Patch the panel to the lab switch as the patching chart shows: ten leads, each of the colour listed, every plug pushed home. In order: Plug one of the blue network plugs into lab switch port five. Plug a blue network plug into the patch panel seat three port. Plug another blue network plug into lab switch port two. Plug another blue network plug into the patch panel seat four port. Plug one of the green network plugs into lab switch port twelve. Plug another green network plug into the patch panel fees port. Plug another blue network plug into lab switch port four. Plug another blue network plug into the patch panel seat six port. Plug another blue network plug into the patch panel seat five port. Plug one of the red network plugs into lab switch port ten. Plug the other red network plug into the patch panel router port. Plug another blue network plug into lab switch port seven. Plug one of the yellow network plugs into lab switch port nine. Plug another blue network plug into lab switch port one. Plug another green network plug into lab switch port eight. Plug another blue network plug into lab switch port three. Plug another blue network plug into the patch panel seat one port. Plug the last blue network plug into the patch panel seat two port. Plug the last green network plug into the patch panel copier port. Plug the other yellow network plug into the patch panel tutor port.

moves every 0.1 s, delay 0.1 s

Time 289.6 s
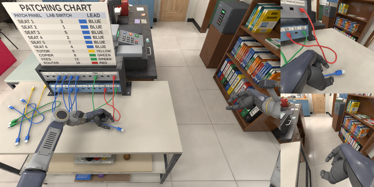C546 R595607338455585528552500585015t515525624i515568625m506543574r490540566l478539559e594622250 L462656343566571477467500406015t515474624i515432626m507456574r490460566l479461559e417625254 E500547

Le477485503
Le479485503
hold
hold
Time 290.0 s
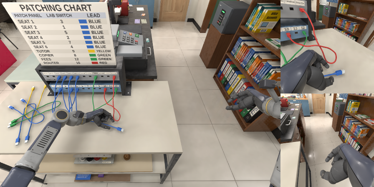C546 R595608338455585528552500585015t515525624i515568625m506543574r490540566l478539559e594622250 L462656343566571477467500406015t515474624i515432626m507456574r490460566l479461559e407619255 E500547

hold
L506502497502500499500
L512505495504500498500
L517508493507501497500e512510489
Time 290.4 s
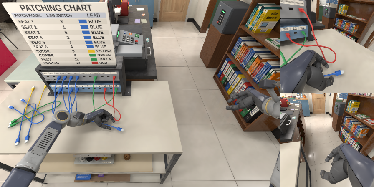C546 R595608338455585528552500585015t515525624i515568625m506543574r490540566l478539559e594622250 L464657343567571478467502406015t515474624i515432626m507456574r490460566l479461559e407619254 E500547

L520510491508501497500t501499500i500501500
L518511492506500498500
L512511495504500499500t500496500i500504500
L506510497502500499500t500495500i500505500
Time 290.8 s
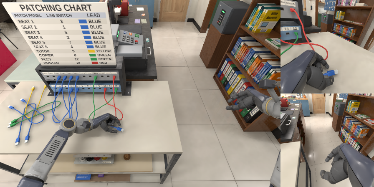C546 R595607338455585528552500585015t515525624i515568625m506543574r490540566l478539559e594622250 L472662340570570484467512407014t515474624i515433626m507456574r490460566l479461559e413624249 E500547

L502507498i500506500
L501505498t498497500i500506500
Lt496498500i500506500
Lt496498500i501506500
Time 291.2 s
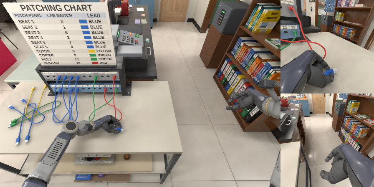C546 R595607339455585528552500585015t515525624i515568625m506543574r490540566l478539559e595623251 L473664340570570485467514407004t519467624i515440626m507457574r490460566l479461559e416625248 E500547

Lt496498501i501506500
Lt496496499i501508498
Lt497484494i503519492m500500497r500500498l500500498
L501502499t499473489i506529486r500500497
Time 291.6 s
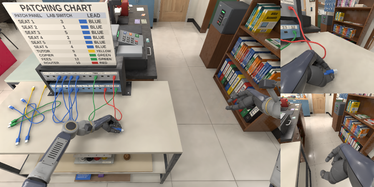C546 R595608339455585528552500585015t515525624i515568625m506543574r490540566l478539559e594622251 L473664340570570485467514407002t520466625i516444626m507457574r490460566l479461559e416625248 E500547

L501499499t499470487i506530485m500500497l501500497
L501495500m500500497r500500497
L500491500t499474489i505526487m500500497r500500497l501499497
L499489499t498482494i503518493m500500497
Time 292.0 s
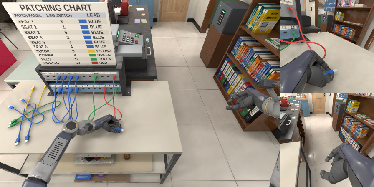C546 R595608338455585528552500585015t515525624i515568625m506543574r490540566l478539559e594622250 L473662340570570485467513407000t518466624i516445626m507456570r491460562l480461556e416625248 E500547

L499489499t498486496i502515495m500500497r500500497l500500498
L499492499m500500497l500500498
Lt500485495i503516494m500500497r499500497l500500498
Lt500483495m500500497l500499498
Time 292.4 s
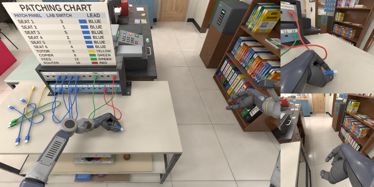C546 R595607338455585528552500585015t515525624i515568625m506543574r490540566l478539559e594622250 L473659340570570485467514407001t516467625i516445626m507456566r491460559l479460553e415625248 E500547

hold
Lm500499498r500499499l500499499
hold
hold
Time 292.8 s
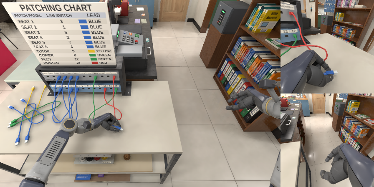C546 R595607338455585528552500585015t515525624i515568625m506543574r490540566l478539559e594622250 L473659340570570485467514407001t516467625i517445626m507456563r490459557l479459552e415625248 E500547

Lr500498499l500499499
hold
hold
hold
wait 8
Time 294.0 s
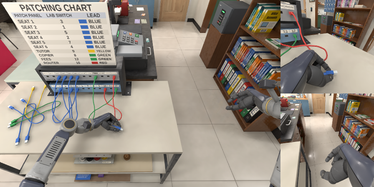C546 R595607338455585528552500585015t515525624i515568625m506543574r490540566l478539559e594622250 L473659340570570485467514407002t515467625i517445626m507455563r490458556l478458551e415625248 E500547

hold
hold
hold
hold
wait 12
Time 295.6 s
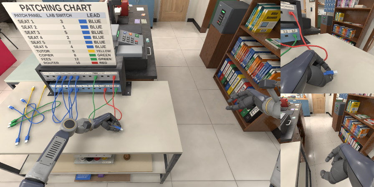C546 R595607338455585528552500585015t515525624i515568625m506543574r490540566l478539559e594622250 L473659340570570485467514407002t515467625i517445626m507455563r490458556l478458551e415625248 E500547

hold
hold
hold
hold
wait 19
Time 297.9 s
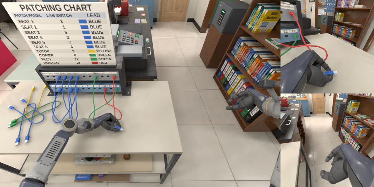C546 R595607338455585528552500585015t515525624i515568625m506543574r490540566l478539559e594622250 L473659340570570485467514407002t515467625i517445626m507455563r490458556l478458551e415625248 E500547

hold
hold
hold
hold
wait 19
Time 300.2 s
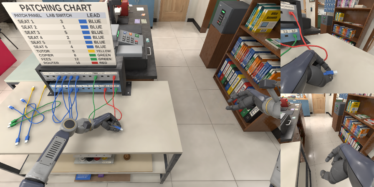C546 R595607338455585528552500585015t515525624i515568625m506543574r490540566l478539559e594622250 L473659340570570485467514407002t514467625i517445626m507455563r490458556l478458551e415625248 E500547

L489499496498502501500
L476499493496505502500t502485496i502514495e484490505
L465499491495506503500t502486496i502513495e478486507
L459498489494507503500t502487496i502512496e478484508
